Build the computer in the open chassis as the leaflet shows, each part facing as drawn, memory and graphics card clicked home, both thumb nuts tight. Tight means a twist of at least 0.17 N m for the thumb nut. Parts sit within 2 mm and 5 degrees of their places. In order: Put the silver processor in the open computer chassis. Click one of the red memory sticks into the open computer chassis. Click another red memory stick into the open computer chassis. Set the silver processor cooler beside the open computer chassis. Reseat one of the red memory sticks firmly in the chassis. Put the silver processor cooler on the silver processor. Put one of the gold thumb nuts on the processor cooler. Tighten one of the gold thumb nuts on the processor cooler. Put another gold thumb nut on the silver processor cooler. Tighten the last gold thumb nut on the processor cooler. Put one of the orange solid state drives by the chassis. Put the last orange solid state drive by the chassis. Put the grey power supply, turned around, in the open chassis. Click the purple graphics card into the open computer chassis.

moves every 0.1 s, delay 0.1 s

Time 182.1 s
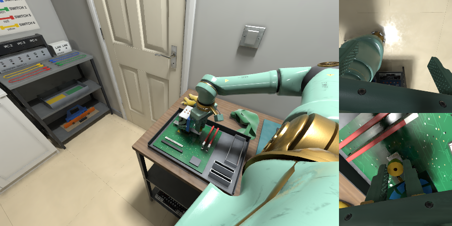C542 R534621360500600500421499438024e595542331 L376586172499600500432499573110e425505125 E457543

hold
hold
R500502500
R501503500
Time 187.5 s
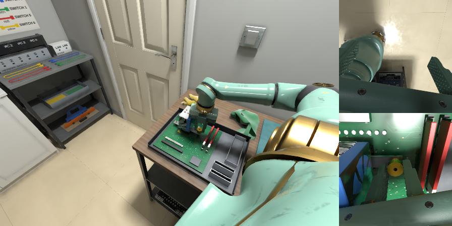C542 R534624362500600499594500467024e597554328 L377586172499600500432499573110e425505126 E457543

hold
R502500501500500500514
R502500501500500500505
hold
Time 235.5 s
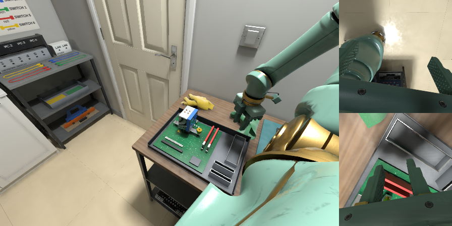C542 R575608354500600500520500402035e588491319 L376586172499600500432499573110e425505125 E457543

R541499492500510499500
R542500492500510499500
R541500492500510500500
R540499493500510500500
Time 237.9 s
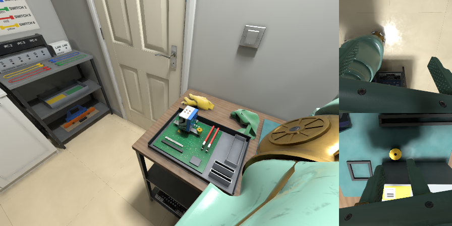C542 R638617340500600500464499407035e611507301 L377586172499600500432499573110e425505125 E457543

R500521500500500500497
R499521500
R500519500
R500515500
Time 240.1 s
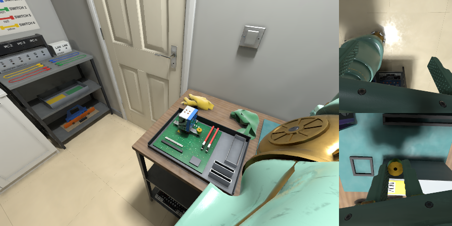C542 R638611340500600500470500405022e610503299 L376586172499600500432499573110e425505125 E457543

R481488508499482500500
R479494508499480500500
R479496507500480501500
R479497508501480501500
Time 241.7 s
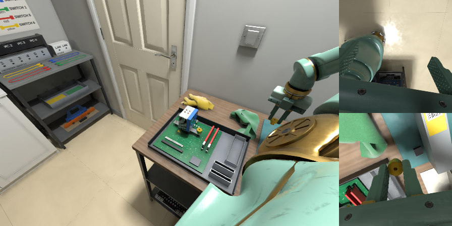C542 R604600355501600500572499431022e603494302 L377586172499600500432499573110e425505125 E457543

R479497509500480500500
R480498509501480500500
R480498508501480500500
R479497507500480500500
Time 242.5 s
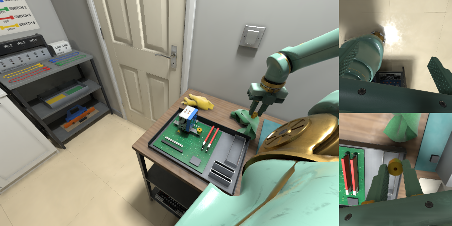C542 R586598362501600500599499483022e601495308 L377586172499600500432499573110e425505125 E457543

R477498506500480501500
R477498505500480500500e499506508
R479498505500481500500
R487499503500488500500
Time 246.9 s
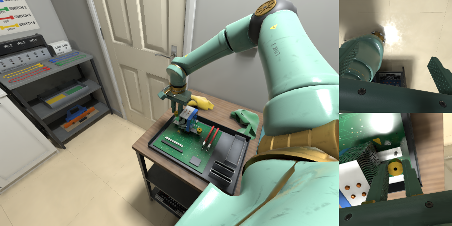C542 R507614378500600500417500556022e557515348 L377586172499600500432499573110e425505125 E457543

R500510499
hold
hold
R501499500
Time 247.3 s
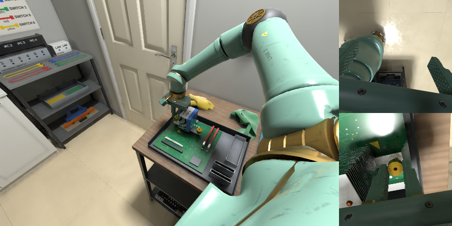C542 R507620378500600500416500555022e555518349 L377586172499600500432499573110e425505125 E457543

hold
hold
R501501501
R501502502
hold
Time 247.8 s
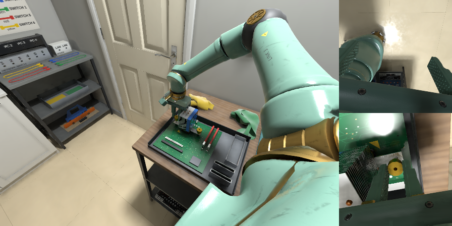C542 R507620378500600500416500555022e555518349 L377586172499600500432499573110e425505125 E457543

R500501500
R500501499
hold
hold
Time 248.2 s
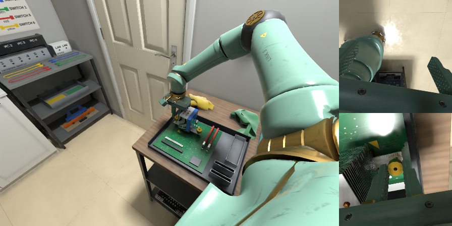C542 R507621378500600500416500555022e555518349 L377586172499600500432499573110e425505125 E457543

hold
R500501500
R500503500
R500504500
R500503500
hold
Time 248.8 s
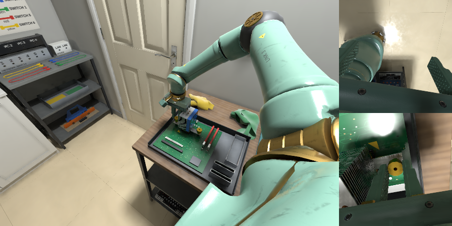C542 R507622378500600500416500555022e554519349 L377586172499600500432499573110e425505125 E457543

hold
hold
R501502500
R501503500
R500504500
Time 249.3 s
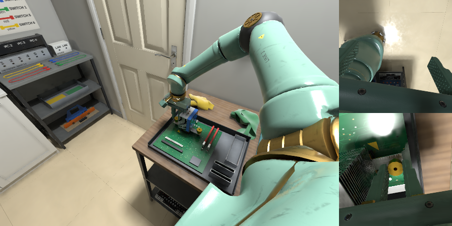C542 R507622378500600500416500555022e554519349 L377586172499600500432499573110e425505125 E457543

R500504500
hold
hold
hold
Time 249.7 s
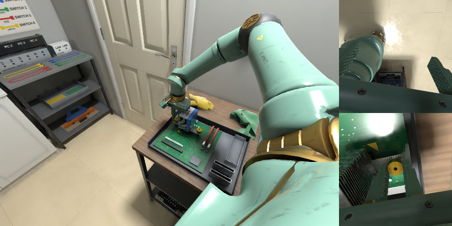C542 R507623378499600500416499555022e554520350 L376586172499600500432499573110e425505126 E457543

R501503500500508500500e504503500
R501503500500518500500
R501503500500534500500
R501503500500547500500
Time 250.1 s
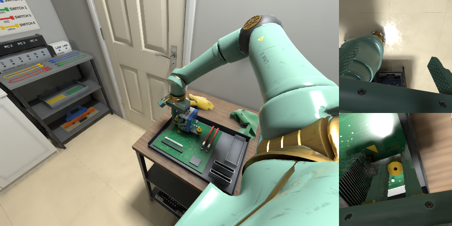C542 R507623378500600500427499568022e554521350 L376586172499600500432499573110e425505126 E457543

R501503500500554500500
R501503500500556500500
R501503500500556500500
R501503500500557500500e499500500
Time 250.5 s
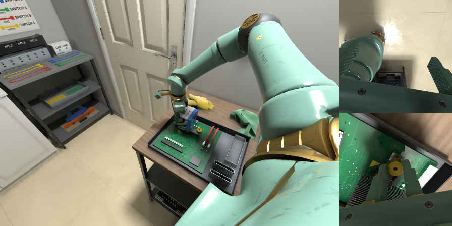C542 R507623379500600501495499600022e553520350 L376586172499600500432499573110e425505126 E457543

R501503500500556500500
R501503500500556500500
R501503500500556500500
R501503500500557500500e498499500
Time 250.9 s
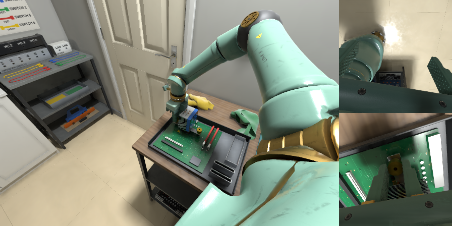C542 R507623380500600501568499574022e553519349 L377586172499600500432499573110e425505126 E457543

R501503500500557500500
R501503500500555500500
R501503500500556500500
R501503500499556500500
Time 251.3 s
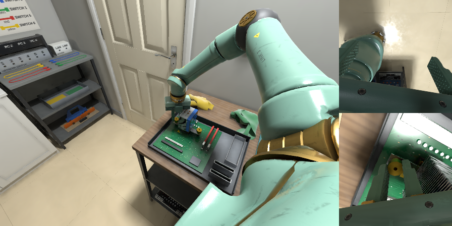C542 R508624380500600501600500502022e551518349 L376586172499600500432499573110e425505126 E457543

R501503500499556500500
R501503500500556500500e496499500
R500503500500556499500
R500503500499556500500
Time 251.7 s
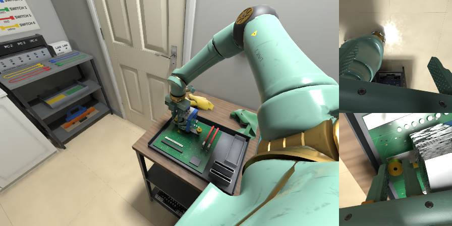C542 R509623379500600501571500429022e549516349 L377586172499600500432499573110e425505126 E457543

R501503500500556500500
R501503500500556500500
R501503500500557500500
R501503500500553500500
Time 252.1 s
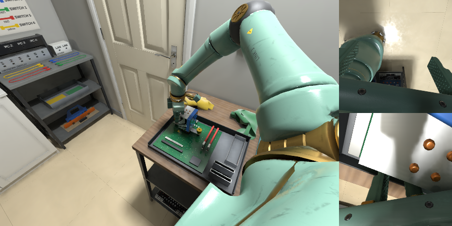C542 R509623379500600500498500400022e546514349 L377586172499600500432499573110e425505126 E457543

R501503500499534500500e496500500
hold
hold
hold
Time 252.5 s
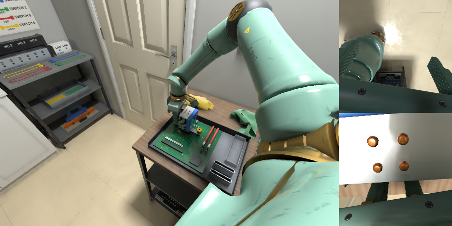C542 R508623378500600499460499408022e544513349 L376586172499600500432499573110e425505126 E457543

R501503500500500500514
R501503500500500500506
hold
hold
hold
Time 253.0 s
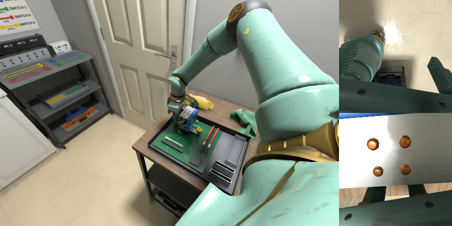C543 R509624378500600499460499408028e544513348 L377586172499600500432499573110e425505125 E457543

R500499500
hold
hold
hold
R500499499500478500500
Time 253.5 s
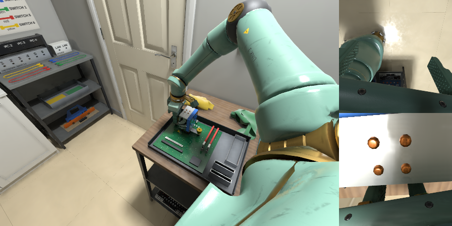C542 R509624378500600499460499408028e544513348 L377586172499600500432499573110e425505125 E457543

R500499499500456500500
R501500500500446500500
R501500500500446500500
R500500500500444500500
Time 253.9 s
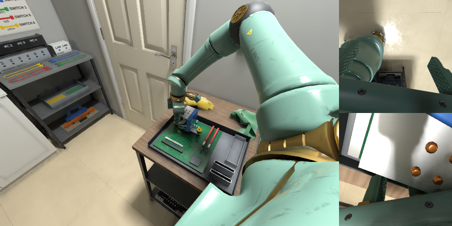C542 R509624379500600499519499402028e546515349 L377586172499600500432499573110e425505125 E457543

R501500500500444500500
R501500500500445500500e508506501
R501500500501446500500
R500499500500445500500
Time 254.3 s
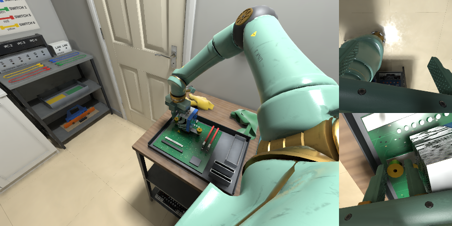C542 R509624379501600500584499445028e549516349 L377586172499600500432499573110e425505125 E457543

R499499500500445500500
R500500500500445500500
R500500500500444500500
R500500500500445500500
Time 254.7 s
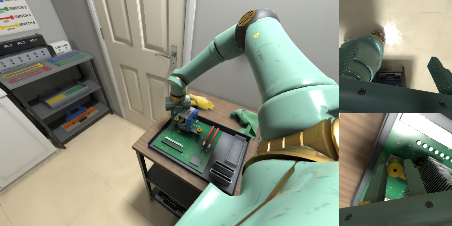C542 R508624380501600500598499522028e551518349 L377586172499600500432499573110e425505125 E457543

R500500500500445500500
R500499500500445500500e507504500
R500499500500445500500
R501500499500445500500
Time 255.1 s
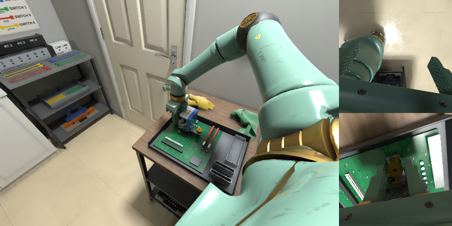C542 R507624379500600501553499585028e552519349 L377586172499600500432499573110e425505125 E457543

R500500499500444500500
R500500500500444500500
R500500500500445500500
R500499500500445500500
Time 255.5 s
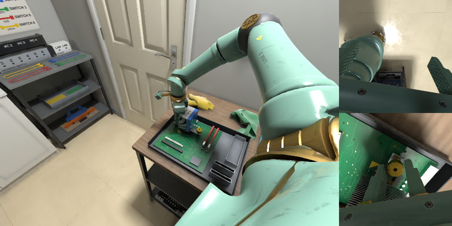C542 R507624379500600501475499597028e553520349 L377586172499600500432499573110e425505125 E457543

R500499500500445500500
R500499500500445500500
R500500500499445500500e504503500
R500500500499445500500
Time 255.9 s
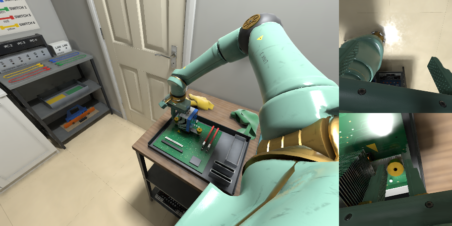C542 R507624378499600501414499550028e554520349 L377586172499600500432499573110e425505125 E457543

R501500500500444500500
R500500500500445500500
R500499500500449500500
R500500500500467500500
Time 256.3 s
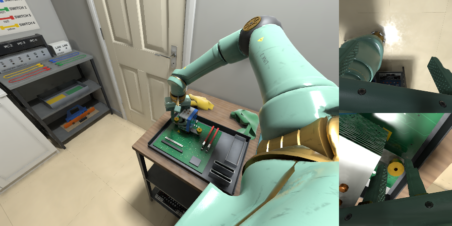C542 R508624378499600499404499474028e555521350 L376586172499600500432499573110e425505125 E457543

hold
hold
R500499499
hold
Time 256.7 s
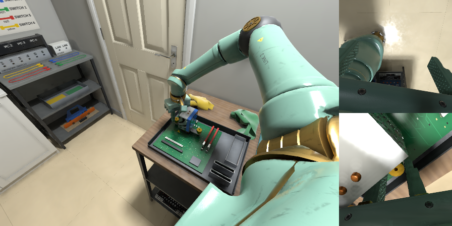C542 R508624378499600499411499455028e554521350 L376586172499600500432499573110e425505125 E457543

R500499500500500500472
R500500500
hold
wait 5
R501500500500522500500e503502500
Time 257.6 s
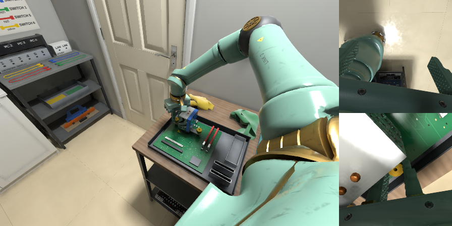C542 R508624378499600499411499455022e554521350 L376586172499600500432499573110e425505125 E457543

R501500500500544500500
R501500500500555500500
R500500500500555500500
R500500500500556500500
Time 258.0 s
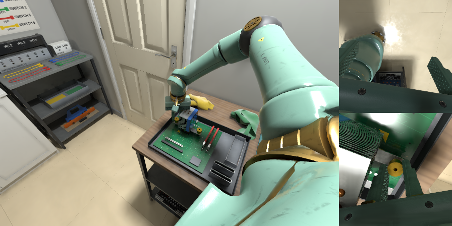C542 R508624378499600500400499503022e555521349 L377586172499600500432499573110e425505125 E457543

R500500500500555500500e500500500
R501500500500555500500
R501500500500555500500
R501500500500555500500
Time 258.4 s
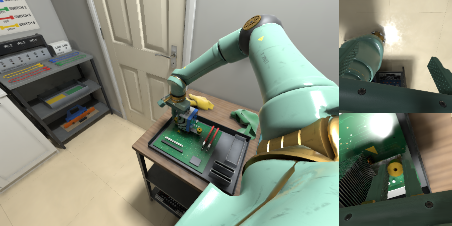C542 R507624378499600500433499574022e554521349 L377586172499600500432499573110e425505125 E457543

R501500499500555500500
R500500499500556500500e499499500
R500500499500556500500
R500500499500555500500
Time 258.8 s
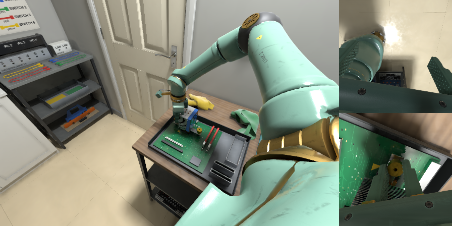C542 R507624379500600501507499600022e553520349 L377586172499600500432499573110e425505125 E457543

R501500500500555500500
R501500500500555500500
R501500500500555500500e499499500
R501500500500555500500
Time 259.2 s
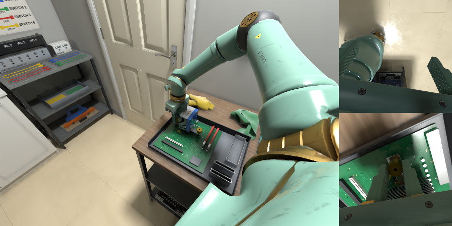C542 R508624379500600501576499565022e552518349 L377586172499600500432499573110e425505125 E457543

R500500501500551500500
R500500501500533500500
R501500501500513500500
hold
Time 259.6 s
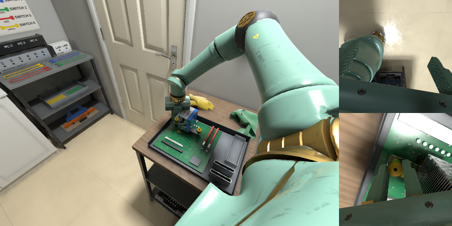C542 R508624380501600500600499503022e551518350 L376586172499600500432499573110e425505126 E457543

R501500501500500500500
R501500501500504500500
R501500500500523500500
R501500500500543500500
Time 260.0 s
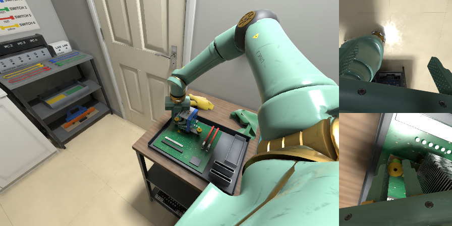C542 R508624380501600500600499499022e551518349 L376586172499600500432499573110e425505126 E457543

R501500500500554500500e498499500
R501500500500556500500
R501500500500556500500
R500500500500556500500
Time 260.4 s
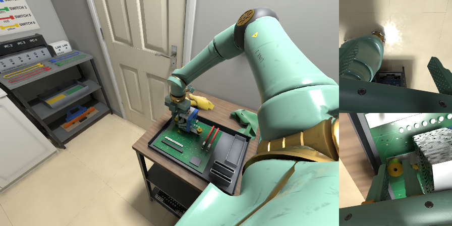C542 R509624379501600500576499435022e550517349 L377586172499600500432499573110e425505125 E457543

R501500500500557500500
R501500500500556500500
R501500500500557500500
R501500500500553500500e494496499
